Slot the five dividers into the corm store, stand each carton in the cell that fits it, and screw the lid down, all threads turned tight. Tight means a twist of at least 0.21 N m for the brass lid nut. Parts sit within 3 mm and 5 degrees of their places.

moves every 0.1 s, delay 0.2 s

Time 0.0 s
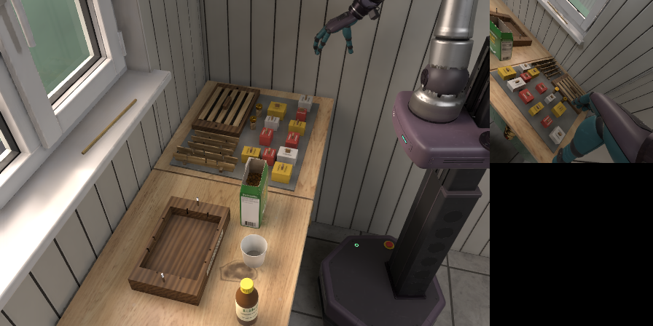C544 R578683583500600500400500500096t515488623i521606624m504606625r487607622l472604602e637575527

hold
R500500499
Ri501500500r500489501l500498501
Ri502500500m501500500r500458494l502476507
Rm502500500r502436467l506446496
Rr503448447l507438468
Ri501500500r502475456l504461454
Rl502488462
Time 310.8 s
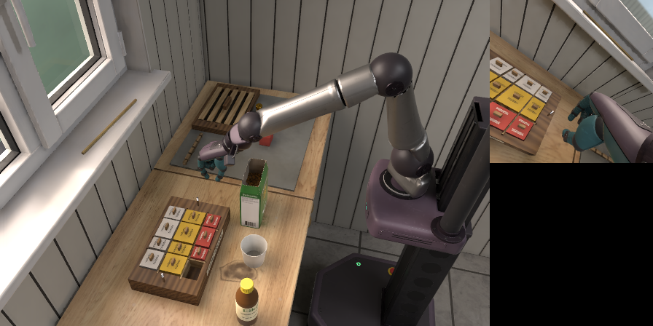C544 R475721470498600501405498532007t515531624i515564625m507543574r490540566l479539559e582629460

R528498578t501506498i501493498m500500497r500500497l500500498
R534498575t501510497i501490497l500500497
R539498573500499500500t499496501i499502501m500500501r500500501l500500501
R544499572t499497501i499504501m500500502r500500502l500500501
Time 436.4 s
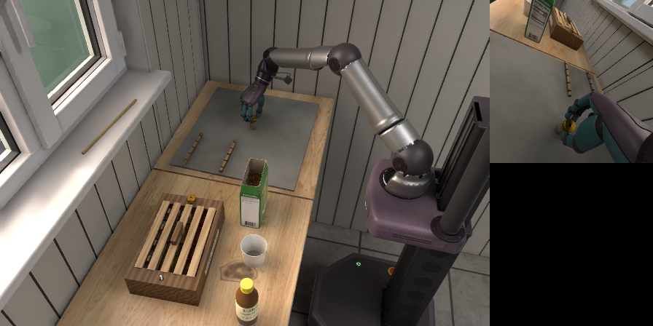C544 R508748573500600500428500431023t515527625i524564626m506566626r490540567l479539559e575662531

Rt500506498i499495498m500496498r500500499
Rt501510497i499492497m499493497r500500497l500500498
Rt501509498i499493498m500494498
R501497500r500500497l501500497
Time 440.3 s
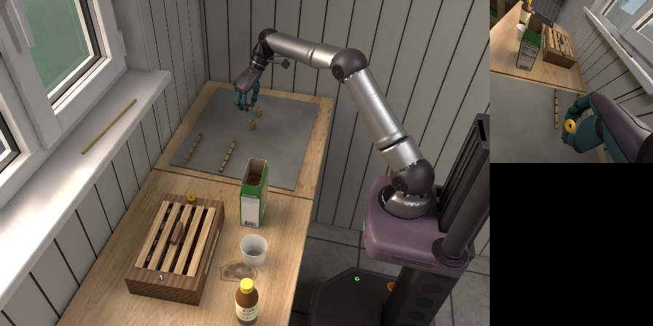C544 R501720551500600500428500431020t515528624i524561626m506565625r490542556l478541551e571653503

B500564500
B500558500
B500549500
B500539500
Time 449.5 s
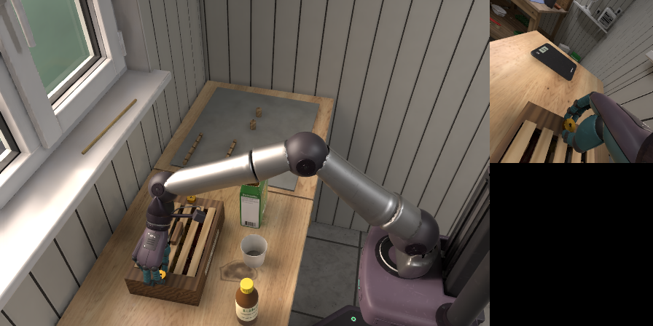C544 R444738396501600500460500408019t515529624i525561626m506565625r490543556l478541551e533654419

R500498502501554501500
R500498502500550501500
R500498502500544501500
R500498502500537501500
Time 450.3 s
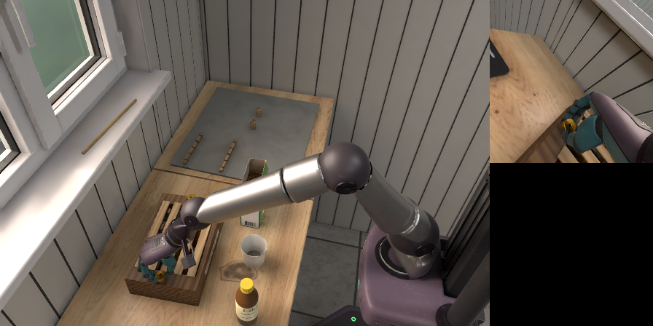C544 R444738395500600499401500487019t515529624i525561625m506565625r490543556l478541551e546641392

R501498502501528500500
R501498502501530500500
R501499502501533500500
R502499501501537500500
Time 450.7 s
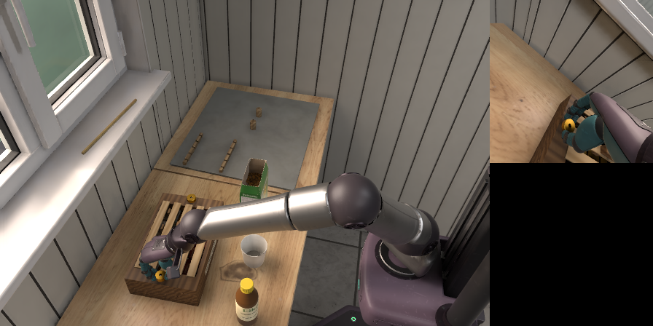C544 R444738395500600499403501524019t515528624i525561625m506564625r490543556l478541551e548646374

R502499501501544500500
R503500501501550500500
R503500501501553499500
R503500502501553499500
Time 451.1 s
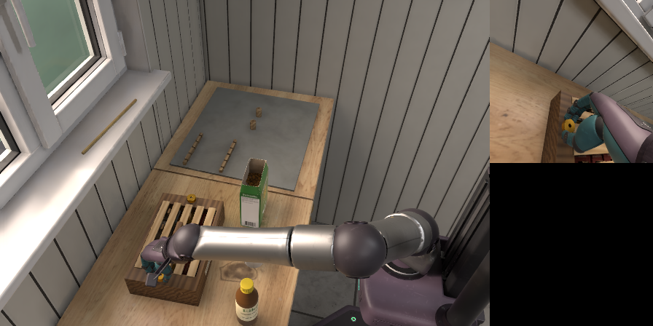C544 R443738395500600499421500561019t515528624i525561626m506564625r490543556l478541551e548659356

R503501502500550499500
R503501502500546500500
R503500502500542500500
R503500502500538500500
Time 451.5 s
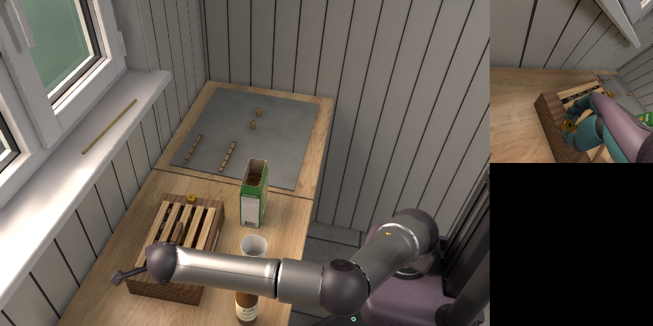C544 R443738396500600500469500595019t515529624i525561626m506565625r490543556l478541551e541676350

R503500501500535499500
R503500501499530499500
R503500501499521499500
hold
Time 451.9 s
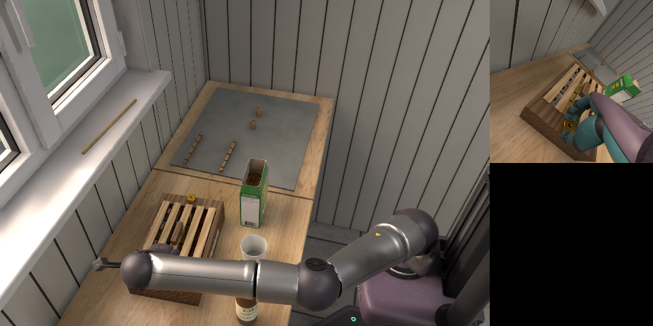C544 R443738396499600501515499599019t515529624i525561626m506564625r490543556l478541551e531685358

hold
hold
R502500501
hold
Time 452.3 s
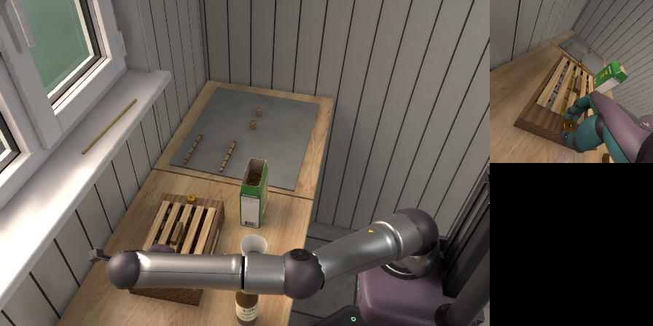C544 R443738396500600501533499594019t516528624i525561626m506564625r490543556l478541551e526688365

hold
R502499501t500506498i499496499m500498499
R502498500499497500500t501500500i500500501m500499500
R503497500499485500500t500498500i500502500m500502500e513493480
R504496500499469500500t500496500i500505500m500505500
R504496500499451500500t499491500i500512499m500511500r500499502l500499501
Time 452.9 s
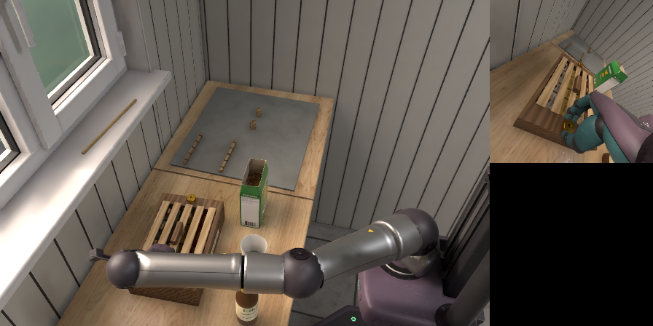C544 R443738396500600501533499594020t516527624i525561626m506564625r490543556l478541551e526688365

R503496500499437500500t499485500i501521499m500515500r500500504l501497503e550460458
R502497500500429500500t499490500i499515499m500511500r500499504l500498505
R501497499500426501500i499507500r500497504
R501497499500428501500r500497504
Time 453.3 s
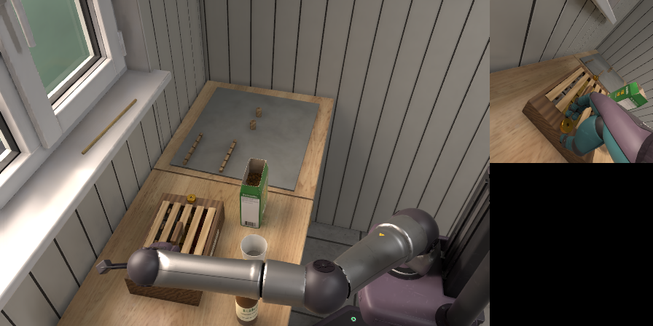C544 R444737396501600499488501599040t515518625i525573626m506575625r490542558l478540552e537679353

R501497499500431502500r500499505l500501503
R500496500500437502500
R500495499500442502500r500500502l501500502
R500495499500445502500r500500501
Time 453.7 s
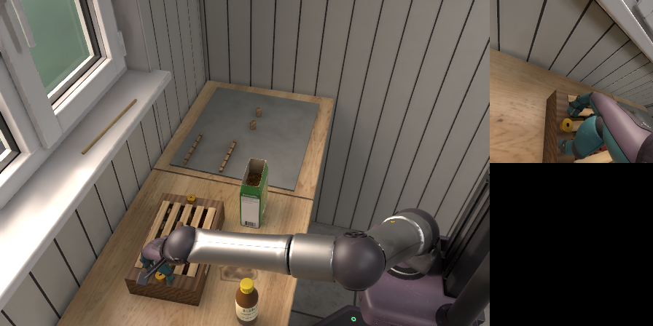C544 R444736396502600499419502558052t515513624i524581626m506580625r490540563l478539556e548657358

R500495499500446502500l500500501e491474590
R500496500499443502500l500500501e487489588
R501496501498438502500e482504581
R501497501498432502500
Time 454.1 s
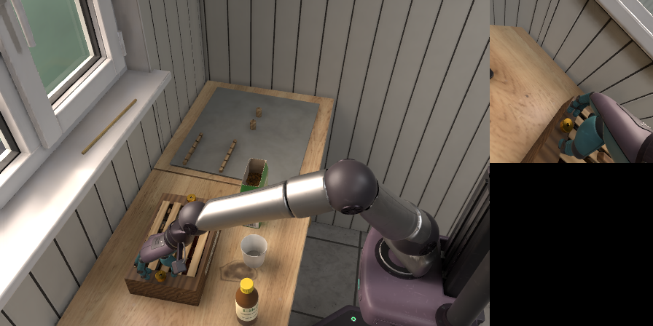C544 R444736396503600501400503497052t515513624i524581626m506580625r490540566l479539558e547642387

R502498502497428502500t500503500i500498500m500498500
R502499501497426502500t500504500
R502501501498426501500t500501500m500499500
R501501500498432501500t500505500i500495500m500495500
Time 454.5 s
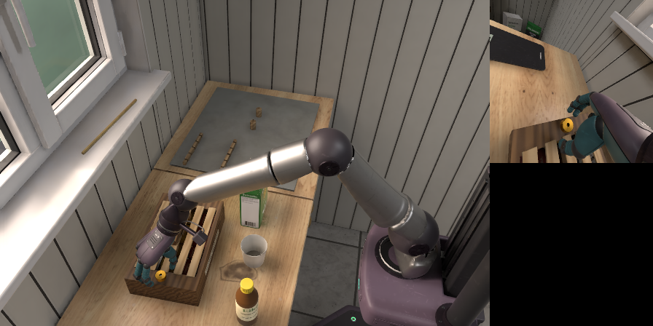C544 R444736396502600501428502431051t515513624i524580626m506580625r490540566l479539559e540645410

R500502500499441500500i500495500m500495500
R501502500499459500500i500494500m500495500
R501501500499477500500t500504500i500494500m500495500
Rt500504500i500494500m500495500
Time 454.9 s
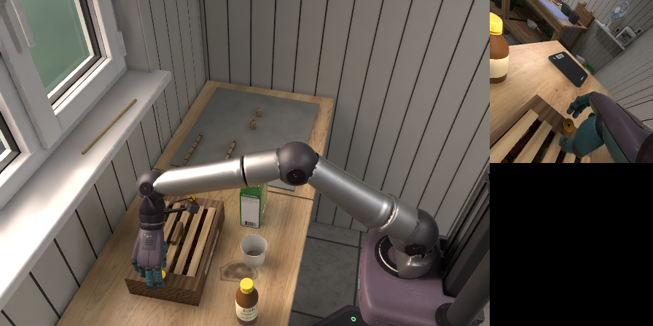C544 R444737396500600501499501400042t515518624i524576626m506575625r490540566l479539559e526665419

Rt500504500i500494500m500495500
Rt500504500i500494500m500495500
Rt500505500i500494500m500495500
Rt500505500i500494500m500495500
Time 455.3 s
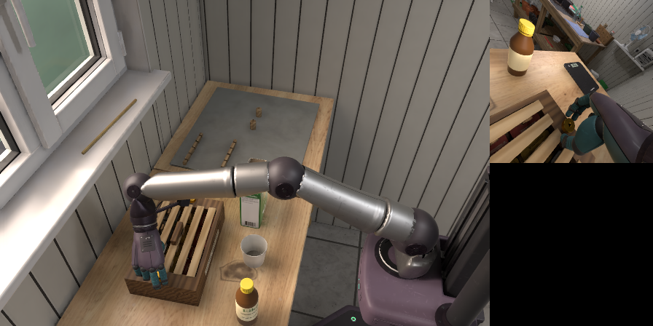C544 R444738396500600500519500402031t515523625i524568626m506569625r490540566l479539559e522673418

Rt500505500i500494500m500495500
Rt500500499i499499500m500495500
Rt500504499i499496499m500499499
Rt501510498i499494498m500497498r500500498l500500499
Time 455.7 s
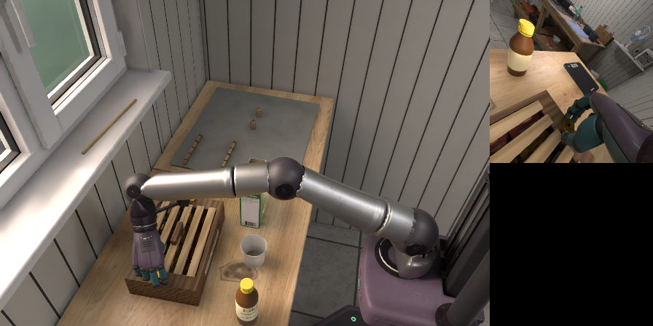C544 R444737396500600500519500402022t515526625i524563626m506563626r490540566l479539559e522673418

Rt501515496i499492497m500495497r500500497l501500497
hold
Rr500500497
Ri498491498r500500497l500500498
Rt501512497l500500498
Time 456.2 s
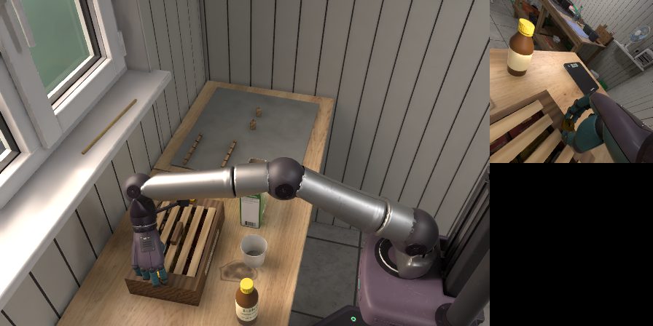C544 R444738396500600500519500402020t515528624i524563626m507563625r490540563l479540557e522673418

Rr500500497l500500498
Rr500500497l500501498
R502499501500503500500
R502499501500511500500r500501498l500501498
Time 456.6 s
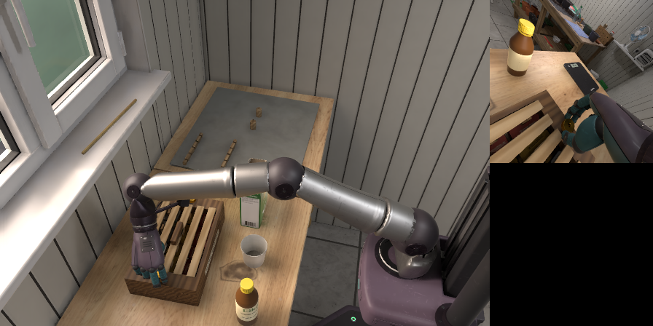C544 R444738396500600500519500402020t515528624i524563626m507563625r490540560l479540555e522673418

R502499501500521500500e514472501
R502499501500529501500
R502499502500534501500t502513497i499492497r499501499l500501499
R502499502500537501500
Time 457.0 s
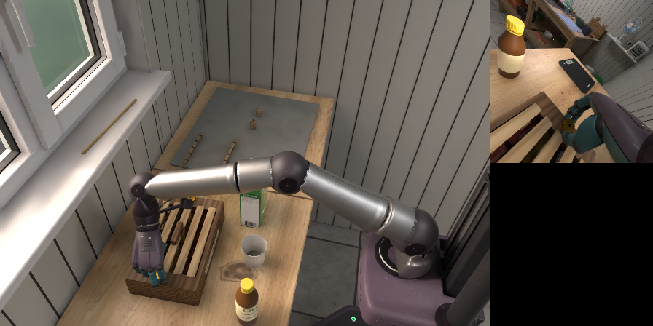C544 R444738396501600500505500400020t514528624i524562626m507564625r491541557l479541552e524669419

R502499502500540500500
R502499502500545500500t503513497m499494498r500501499
R501498502500549500500
R501498502500553500500
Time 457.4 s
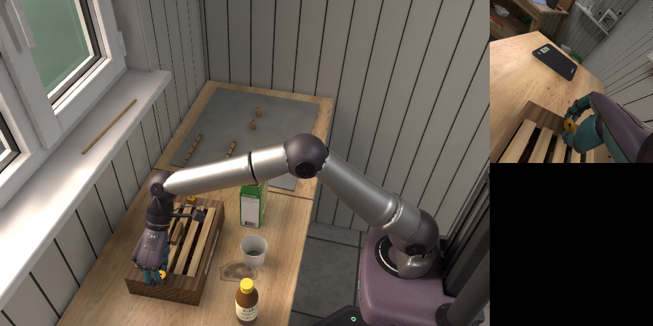C544 R444738396500600500468500405020t514528624i524562626m507564625r490541557l478542551e532656418

R501498501501554501500e526471461
R501498501501552501500
R501498501501548501500
R501498501500541500500
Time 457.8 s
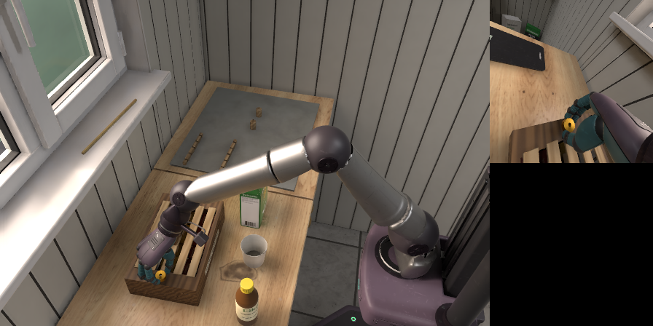C544 R444738396501600500416501445020t514529624i525563626m506564625r490542556l478542551e541644410

R501498501500536500500
R501498501501531500500
R501498501501529500500
R501498501501527500500
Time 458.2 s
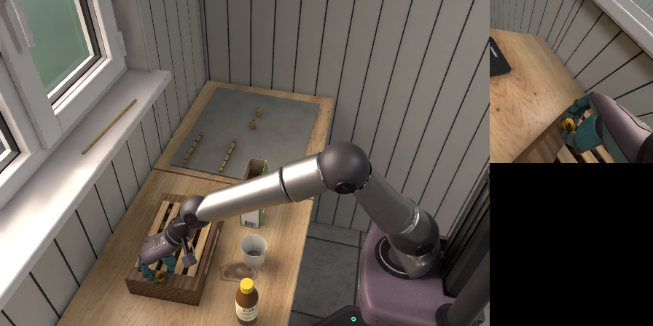C544 R444738396501600499401501490020t515528624i525563626m506564625r490542556l478542551e546641394

R501498501500527500500
R501498501500528500500e504526444
R501498500500531500500
R501498500501535500500
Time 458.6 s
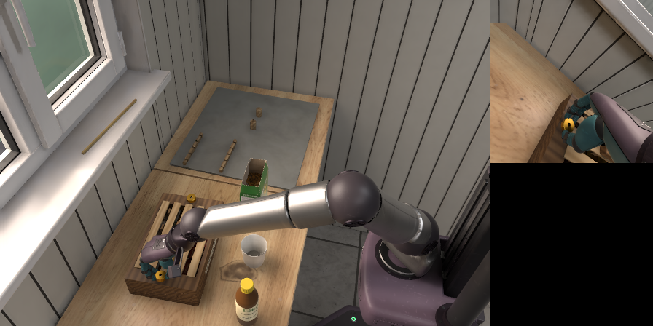C544 R444738396501600499402501522020t515528624i525563626m506563625r490542556l478542551e548644377

R501498500501539500500
R502499500501546500500
R502499501501551501500
R502500501501553500500
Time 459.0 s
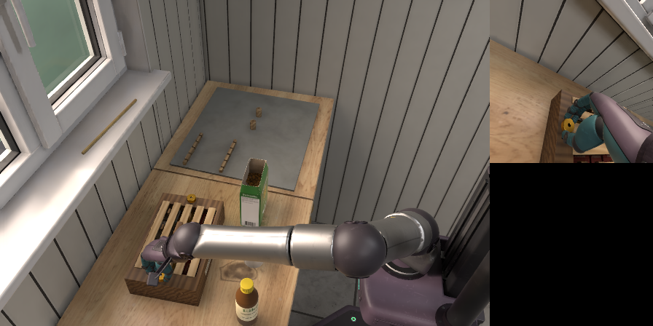C544 R444738396501600499419501559020t515528624i525563626m506563625r490542556l478542551e548656358

R502500501501552500500
R503500502500548500500
R503500502500545500500
R503499502500541500500
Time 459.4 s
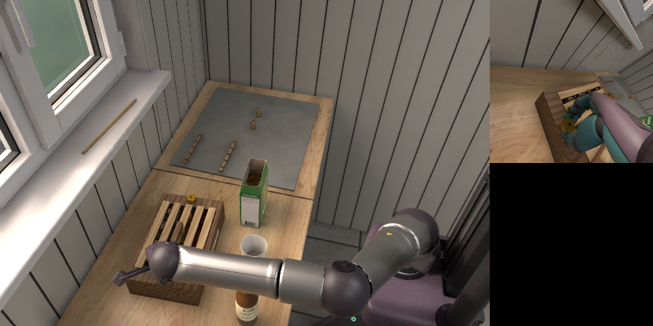C544 R444738396500600500459500591020t515528624i525563626m506563625r490542556l478542551e543674349

R503499502500537499500
R502500501500533499500
R502500501499528499500
R502500501499519500500
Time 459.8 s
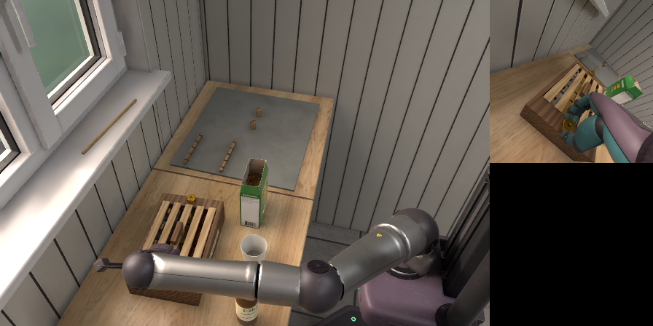C544 R444738396500600500507500600020t515528624i525563626m506563625r490542556l478542551e533684356

hold
hold
hold
R502498501t502511497m500496498r500501500
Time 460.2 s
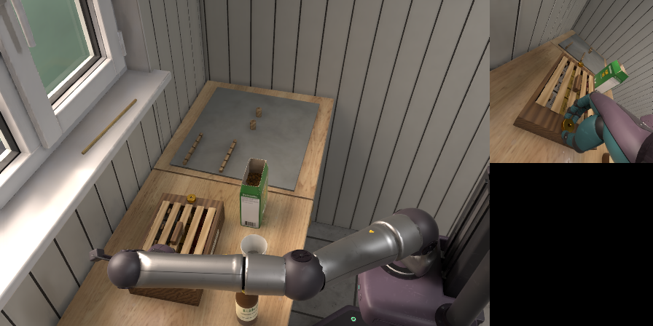C544 R444738396500600501533500594020t515528624i525562626m506563625r490542556l478542551e526688364

R502497501499497500500t501505499i499497499m500498499
R502496501499485500500t500499500i500501500m500501500r500499500e513494481
R503495501499469500500t500498500i500503500m500503500r500499500
R503495500500451500500t500496500i500505500m500505500
R503496500500438500500t500488499i500515499m500513500r500499502l500499501
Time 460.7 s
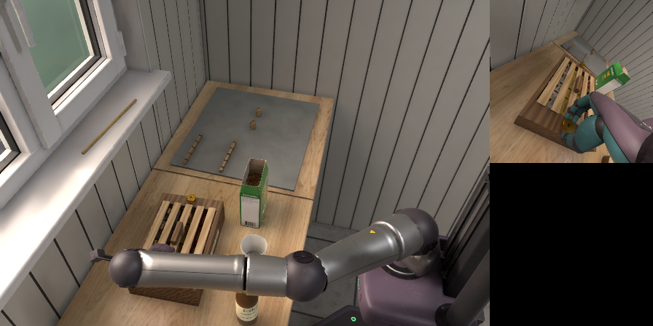C544 R444737396500600500525500597022t516526625i525564626m506564625r490542556l478542551e527687363

R502497500500430501500t500488500i499517500m500515501r500499506l501498505
R502498500500427501500i499512500m500511500l500499503
R501497500501428501500i499504500l500499502e529431524
R500497499501431502500r500500502l501498503
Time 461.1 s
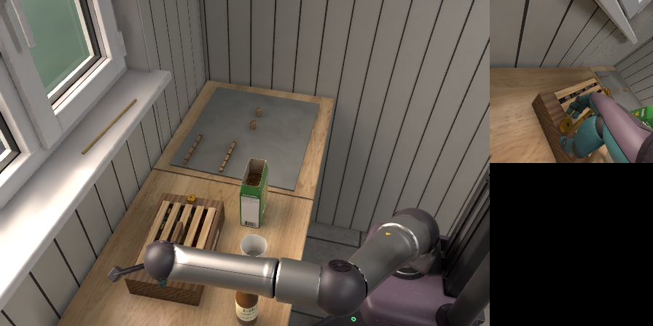C544 R444736396501600498458502591048t515515624i524579626m506577625r490541560l479540554e541675350

R499496499501437502500r500500502l501498503
R500495500500442502500r500500502
R500495501500445502500r500500502l500500502
R500495501499446502500r500500502
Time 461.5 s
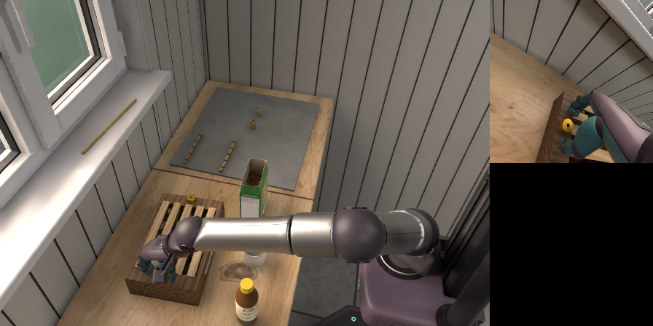C544 R444736396502600500406502535052t515513625i523580625m506580625r490540563l479538557e548652363

R500496501499442502500e486488589
R500496501499437502500l500501501e480504581
R501498502498431502500e473519570
R502499502498428501500t500503500i500498500m500498500
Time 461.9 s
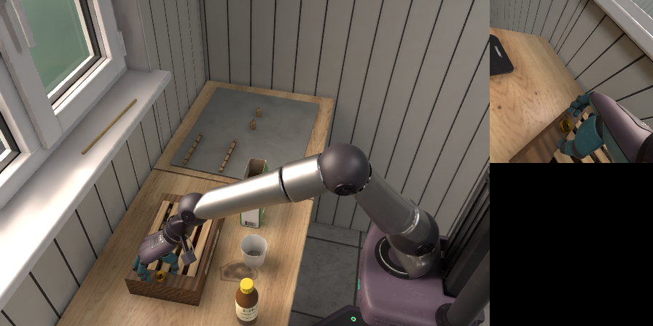C544 R444736396502600501404502473052t515513625i523580625m506580625r490540566l479538559e546641393

R502500503497427501500t500504500m500499500
R502501502498427501500t500501500i500499500
R501502502498433501500t499505500i500495500m500495500
R501503500498442500500
